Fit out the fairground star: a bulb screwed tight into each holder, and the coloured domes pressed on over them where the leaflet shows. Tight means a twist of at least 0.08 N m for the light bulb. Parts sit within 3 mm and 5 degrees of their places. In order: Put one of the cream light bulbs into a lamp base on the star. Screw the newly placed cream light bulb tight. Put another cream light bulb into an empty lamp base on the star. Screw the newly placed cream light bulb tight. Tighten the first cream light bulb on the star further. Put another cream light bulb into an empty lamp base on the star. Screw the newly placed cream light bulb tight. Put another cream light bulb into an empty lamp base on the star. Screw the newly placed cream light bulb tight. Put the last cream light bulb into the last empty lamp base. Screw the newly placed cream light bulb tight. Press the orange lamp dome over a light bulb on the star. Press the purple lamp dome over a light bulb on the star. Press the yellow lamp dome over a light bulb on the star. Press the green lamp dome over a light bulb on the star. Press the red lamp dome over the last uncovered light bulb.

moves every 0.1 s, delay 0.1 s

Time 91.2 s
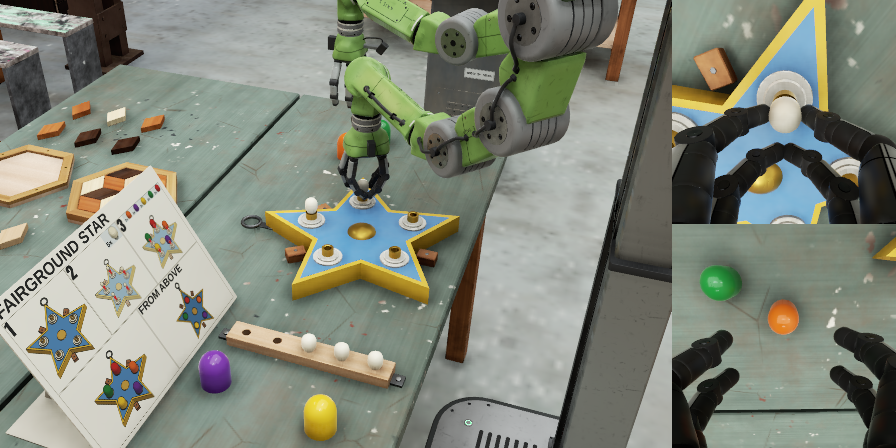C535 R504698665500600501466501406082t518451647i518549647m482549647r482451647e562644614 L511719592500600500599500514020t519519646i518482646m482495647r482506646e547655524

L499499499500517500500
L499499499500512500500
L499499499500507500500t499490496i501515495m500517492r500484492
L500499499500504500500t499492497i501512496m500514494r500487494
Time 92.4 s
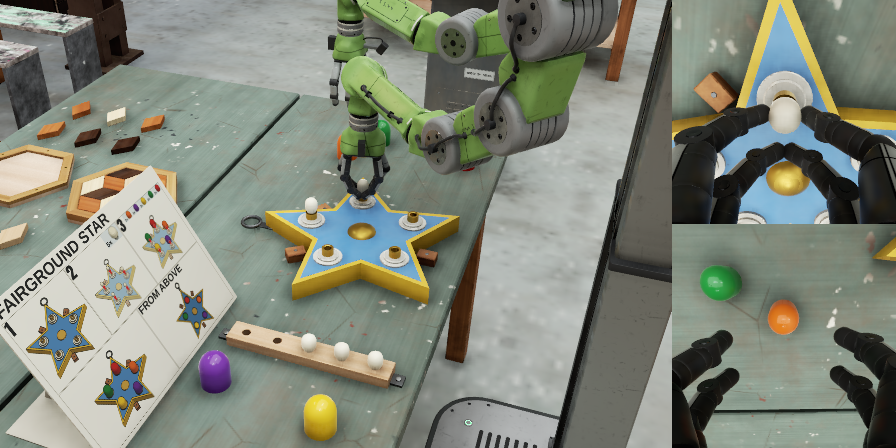C535 R504698665500600501466501406082t518451647i518549647m482549647r482451647e562644614 L510719592500600500599500489024t518521647i518480647m482493647r482508647e547655525

Lt500502499m500498499r500502499
Lt500503500i500497500m500497500r500503500
Lt500508500i500492500m500488500r500512500
Lt500510501i500490500m500480500r500519500
Lt500507500i500493500
Lt500502500i500498500
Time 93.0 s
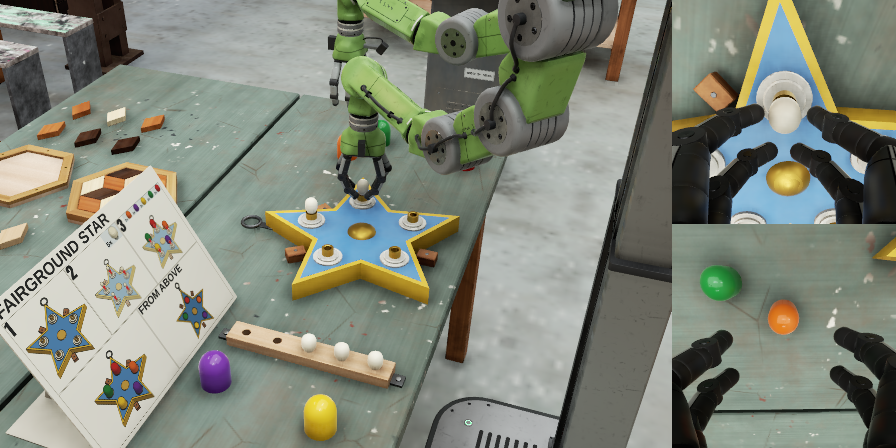C535 R504698665500600501466501406082t518451647i518549647m482549647r482451647e562644614 L510719592500600500599500489040t518529647i518473647m482480647r482520647e547655525

Lt500498500
hold
L501499499501496500500
L502499499501489500500
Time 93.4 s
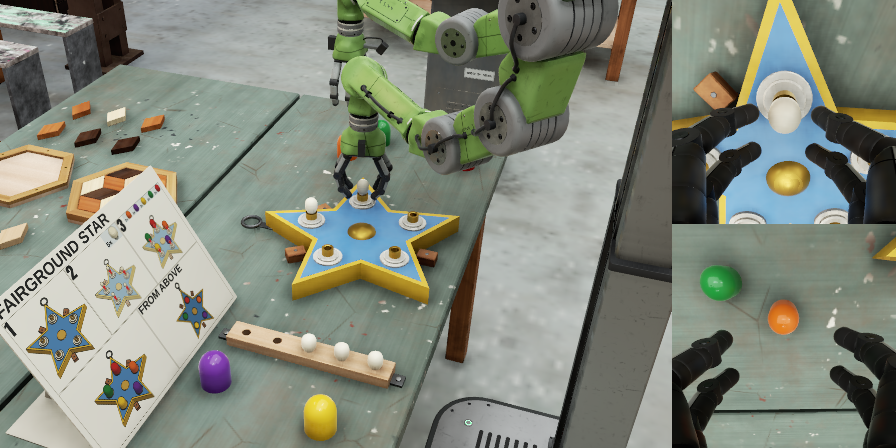C535 R504698665500600501466501406082t518451647i518549647m482549647r482451647e562644614 L510719592500600500599500490040t518529647i518472647m482472647r482528647e547655524

L504499498500478500500
L506499499500467501500
L507499500500460501500
L507499501500458500500
